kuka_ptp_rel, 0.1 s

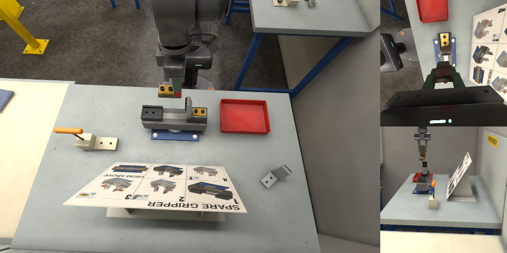R joints -5 20 80 0 80 -83, 511 -23 290, 0 0 -100, 100 -3 0, 36. Torso joints 486. Camera 830 9 719, -39 1 -92, -1 100 2

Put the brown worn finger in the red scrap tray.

PTP_REL {A1 -2.82, A2 -0.11, A3 0.19, A4 0.40, A5 -0.22, A6 2.74}
GRIP(0.0)
